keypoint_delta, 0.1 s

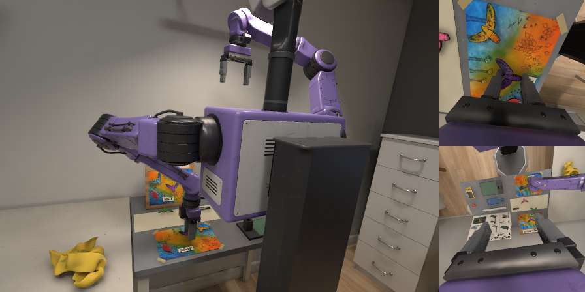R 53 -83 858, 0 100 0, -90 0 -44, 94. L -76 521 757, 0 100 0, 42 0 -91, 39. Base. Camera 560, 2 21 98, 100 -8 0

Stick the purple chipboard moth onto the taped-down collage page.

R500500500 L500510500496500509504500492 B500500500
